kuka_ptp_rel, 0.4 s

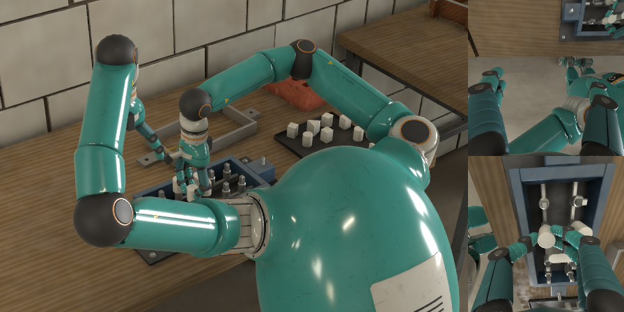R joints 131 21 -80 92 -76 84 -85, 375 142 948, 3 2 -100, 100 6 3, 17, tips 0 -19 145, 12 15 147, -12 15 146. L joints 79 131 -11 115 -37 115 -53, 244 365 1185, 0 0 -100, 0 -100 0, 126, tips 0 75 145, 12 -74 147, -12 -74 147. Torso joints 402. Base. Camera -869 859 2059, 68 -45 -58, -54 -84 2

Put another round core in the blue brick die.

R: PTP_REL {A1 -0.81, A2 -0.14, A3 -0.68, A4 0.43, A5 -0.89, A6 -0.79, A7 0.26}
R: GRIP(1.7)
R: SET_thumb({thumb_x 0.0, thumb_y -5.3, thumb_z 3.2})
R: SET_index({index_x 0.0, index_y 4.3, index_z 2.5})
R: SET_middle({middle_x 0.0, middle_y 4.6, middle_z 2.6})
L: PTP_REL {A1 -0.04, A2 0.01, A3 0.06, A4 0.01, A5 0.02, A6 0.00, A7 0.02}
